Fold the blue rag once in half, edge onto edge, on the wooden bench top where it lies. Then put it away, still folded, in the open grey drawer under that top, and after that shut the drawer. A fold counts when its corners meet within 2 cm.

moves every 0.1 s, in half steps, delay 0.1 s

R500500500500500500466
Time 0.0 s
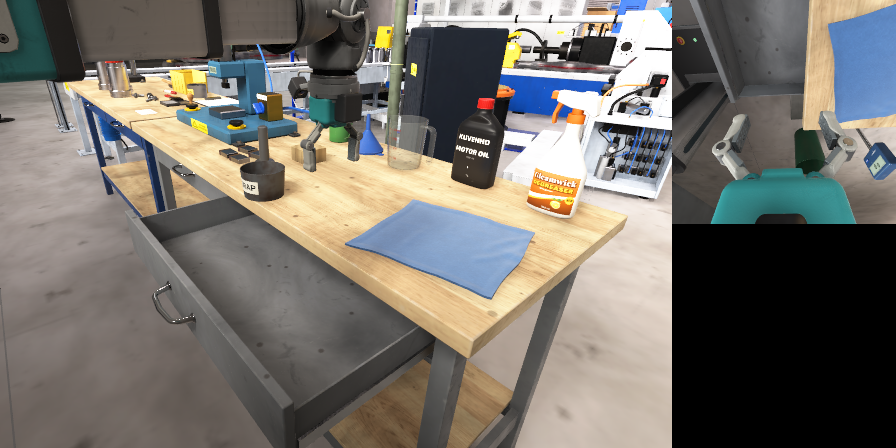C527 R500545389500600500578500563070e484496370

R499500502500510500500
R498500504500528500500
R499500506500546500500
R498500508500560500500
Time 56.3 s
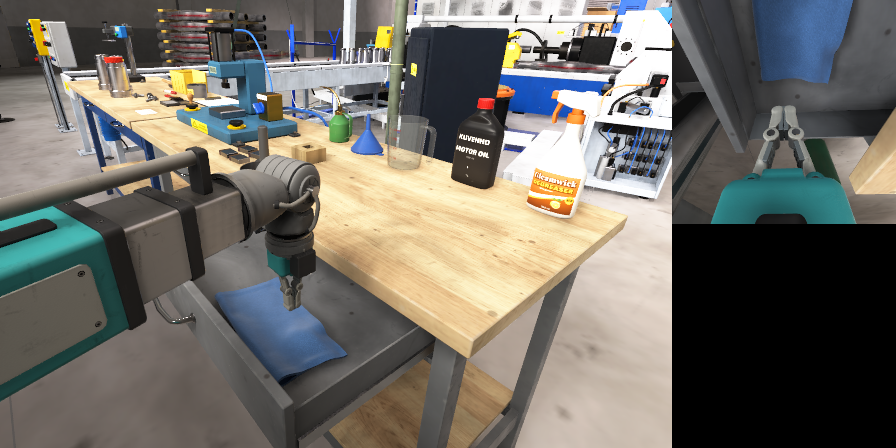C527 R484595373500600500577500563000e469546354

R514498507503536499500
R521500511503552499500
R525500513504562500500
R528500515504568500500
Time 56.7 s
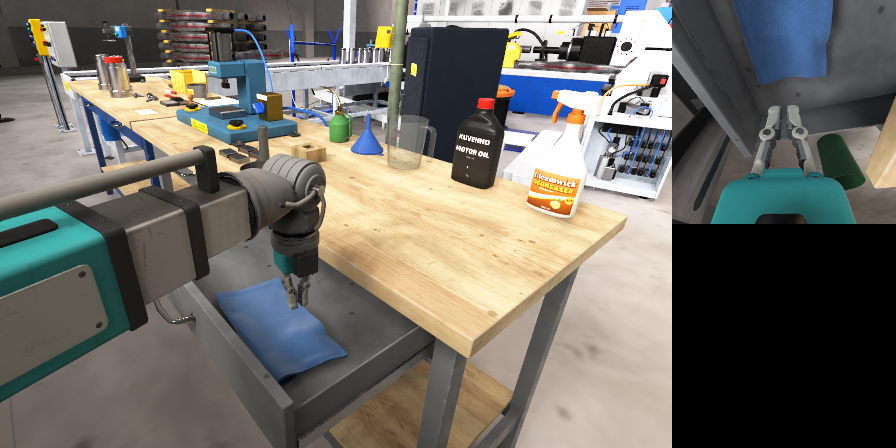C527 R487595374500600501590499543008e471546354

R531498514504568500500
R531498514505568498500
R532500512505568498500
R532500512504570500500
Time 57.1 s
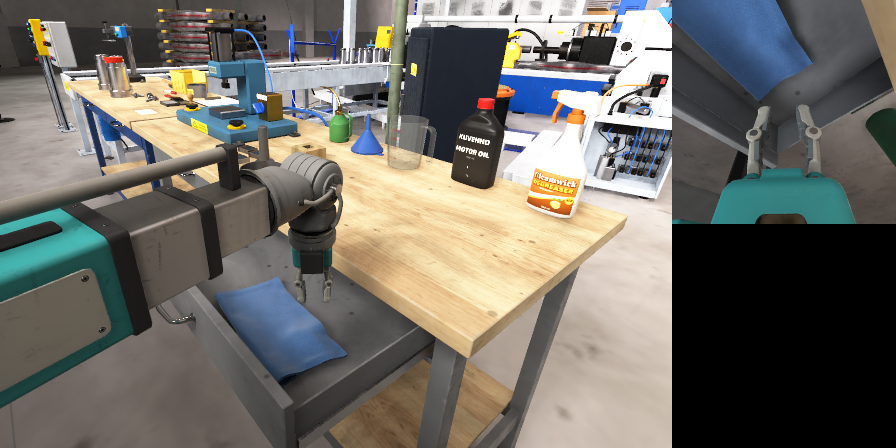C527 R494595378502600505600498494026e477546356

R533500511504570500500
R534498509505568498500
R532498508505566498500
R526498507504554500500
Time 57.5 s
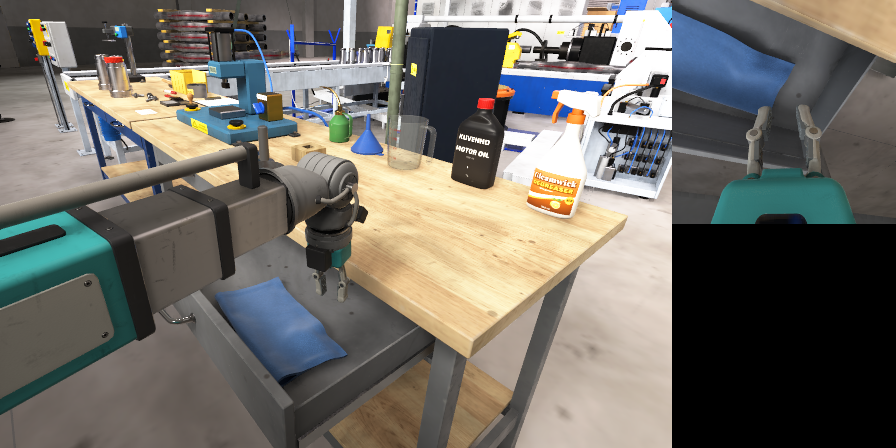C527 R501595380506600506584499445026e482546358

R518498505502538501500
R508500502500520500500
hold
R500500500
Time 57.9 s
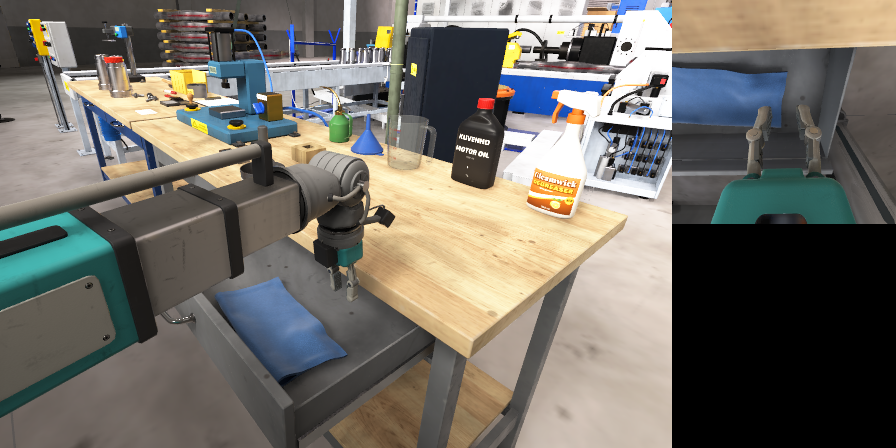C527 R505595381507600506564500423026e485546359

hold
hold
R500506500e498508499
R500520500e498520499
R500536500e500534500
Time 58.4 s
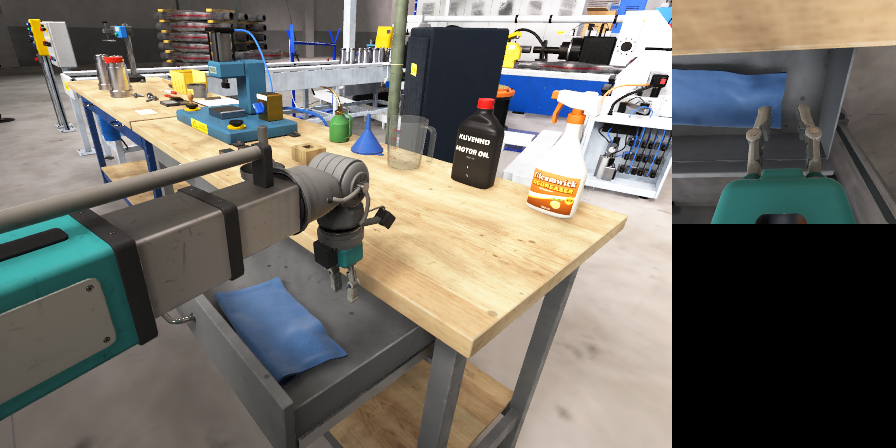C527 R505596381508600506564500423026e485546359

R500550500e500542500
R500560500e500546500
R500558500e500544500
R500558500e500544500
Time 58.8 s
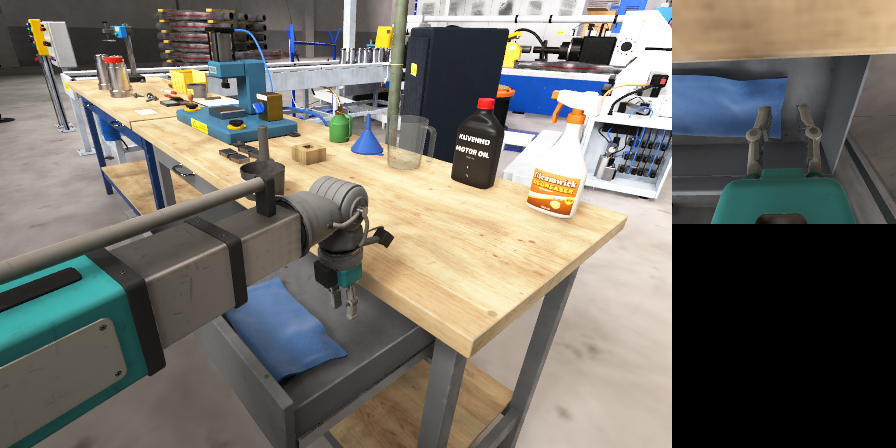C527 R505605381507600506564500423026e485555360

R500556500e498544499
R500556500e498544499
R500558500e500544500
R500556500e500544500
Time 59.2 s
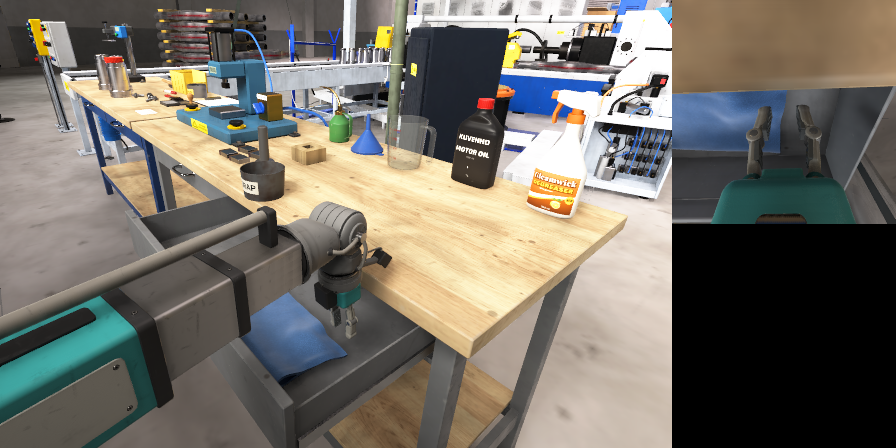C527 R505615381507600506564500423026e485565360

R500550500e498544499
R500538500e497538496
hold
hold
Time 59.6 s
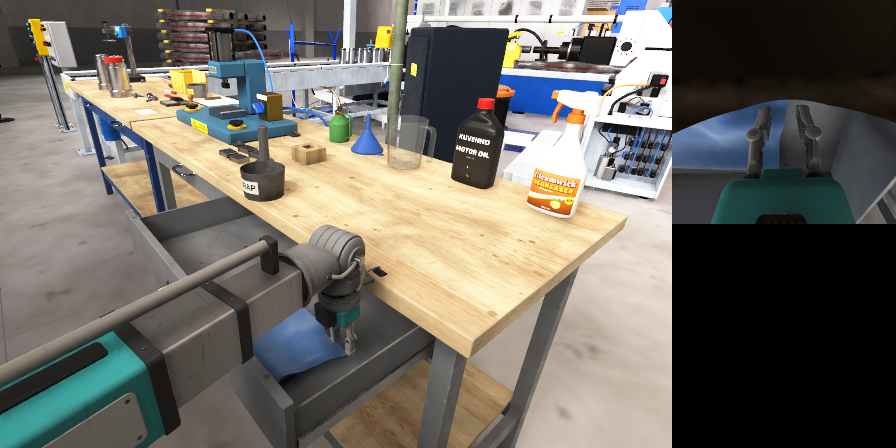C527 R505624381508600506564500423026e485575359

hold
hold
hold
R500502500
R500506500
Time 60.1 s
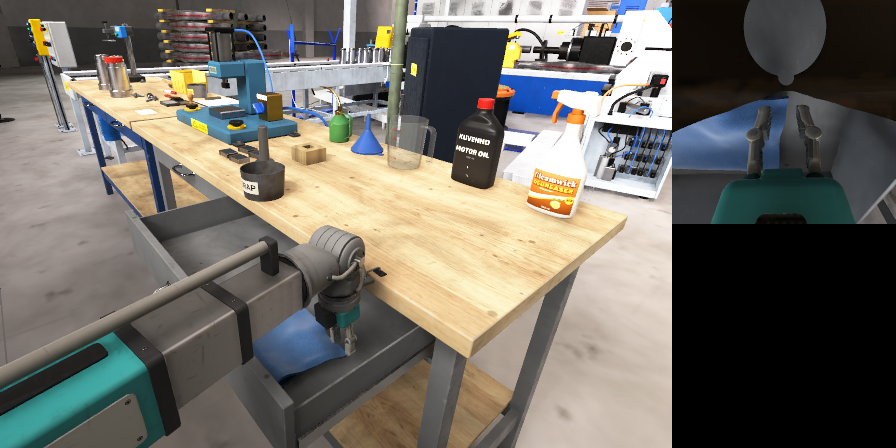C527 R505624381508600506564500423026e485575359

R500506500
R500506500
R500508500
R500510500
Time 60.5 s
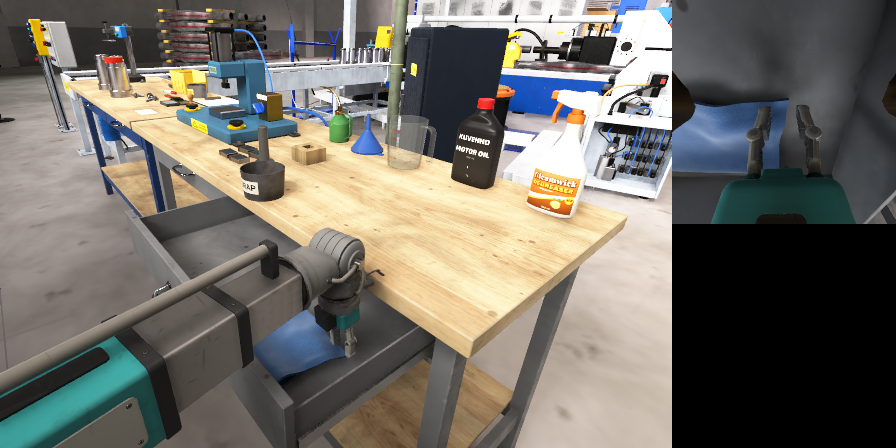C527 R505625381508600506564500423026e485576359

R500508500
R500508500
R500510500
R500510500
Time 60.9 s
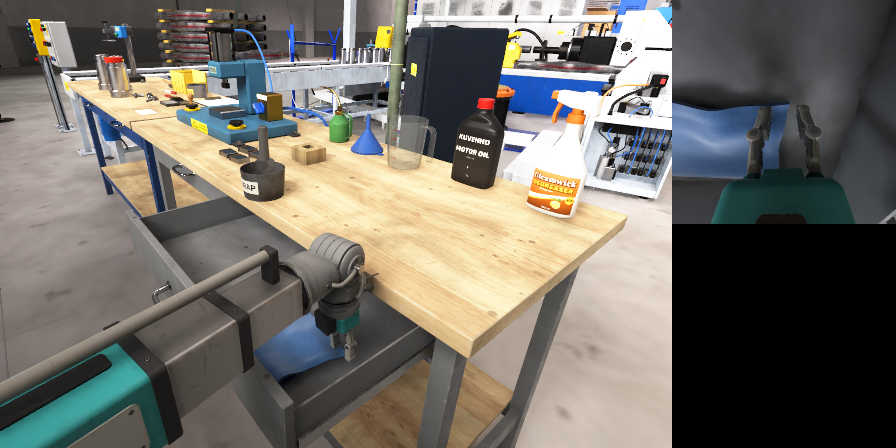C527 R505627381508600506564500423026e485578359

R500508500
R500508500
R500508500
R500498500e500498500
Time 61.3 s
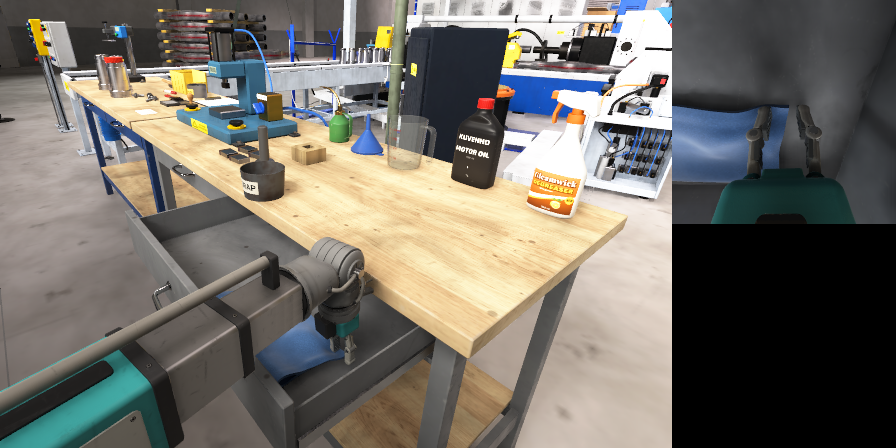C527 R505629381507600506564500423027e485580359

hold
hold
hold
hold
R498500504500500500494
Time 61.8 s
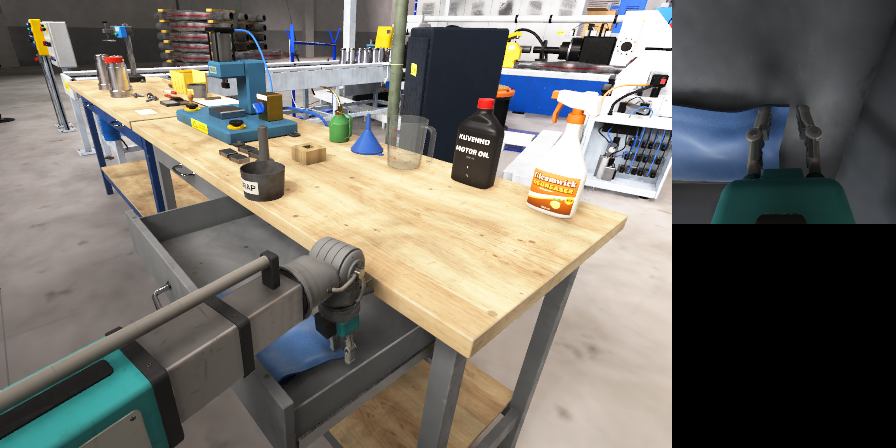C527 R505629381507600506564500423026e485580359

R494500508501500498488
R494500508
R494500506501500498490
R497500505
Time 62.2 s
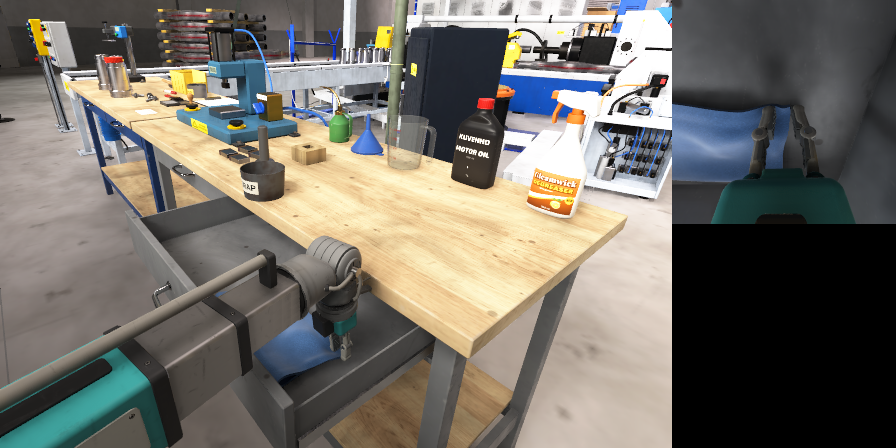C527 R504628382508599507564500423015e484580360

R495500504501500498494
R498500504501500498495
R499500502
hold
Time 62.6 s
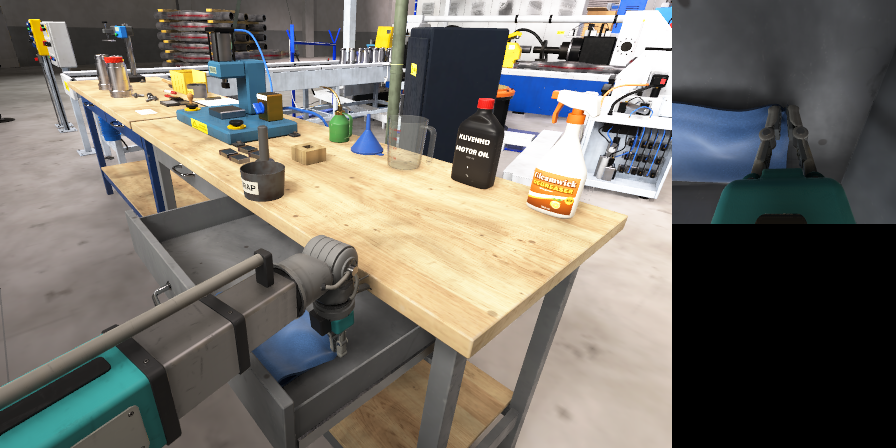C527 R503628383509599507564500423003e483580360

hold
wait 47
R501498498518500517500
R504492497536500530500
R502482496542500536500
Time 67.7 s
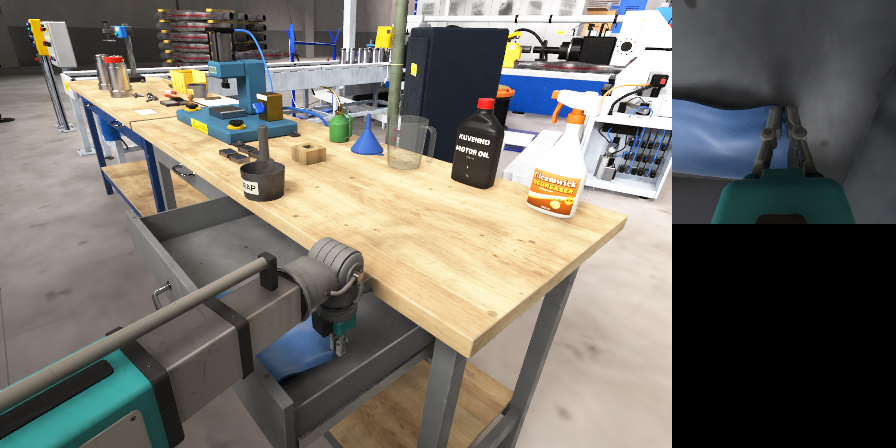C527 R503628383501599516563512423003e484580358

R496474503543500534500
R489470508538500531500
R485470512532500526500
R486476513524500519500
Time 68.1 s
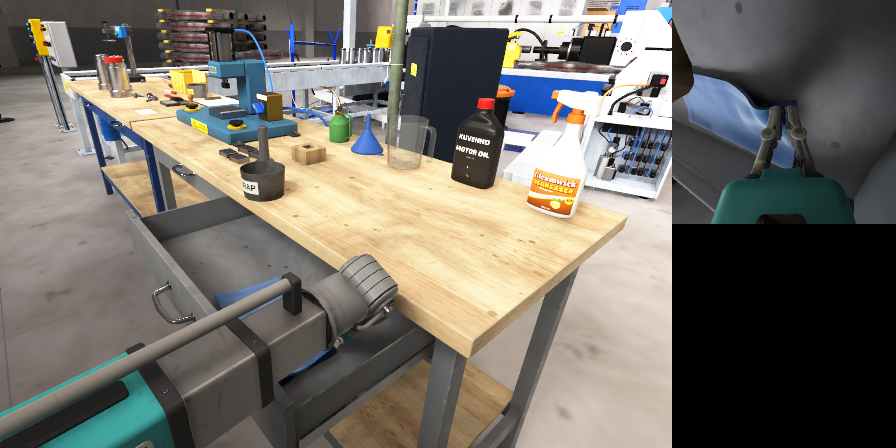C527 R502623384479587544556547432003e493580347

R491484509514500512500
R493490505506500506500
hold
hold
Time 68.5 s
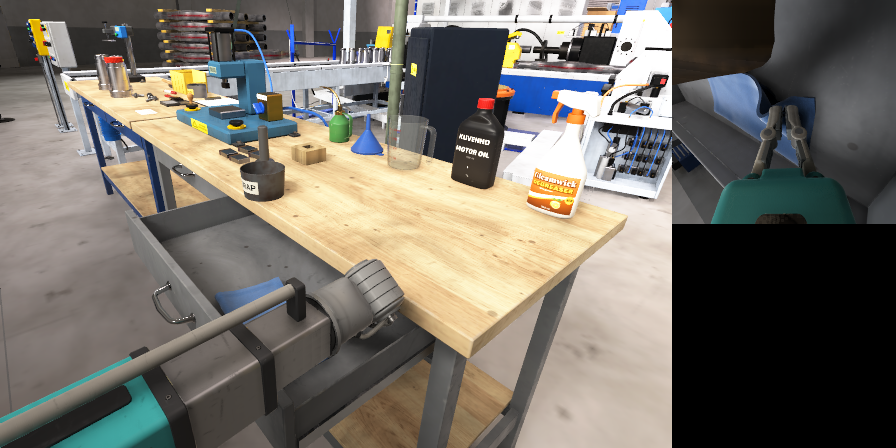C527 R500620385473581551552557437003e494580344

hold
R501502498
R506508492496500495500
R510516485488500489500
R510522485480500483500
